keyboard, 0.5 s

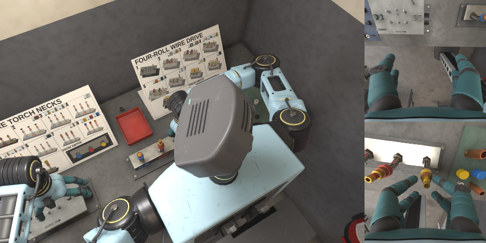R -17 934 477, 0 100 0, 81 0 59, 27, tips 19 -22 131, 19 22 131, -19 21 131, -19 -21 131. L -346 746 187, 0 100 0, 87 0 49, 112, tips 19 66 131, 19 -66 131, -19 -66 131, -19 66 131. Base. Camera 1079, -2 86 50, 100 2 0

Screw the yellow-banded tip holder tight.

R> d7 w14 q46 x1
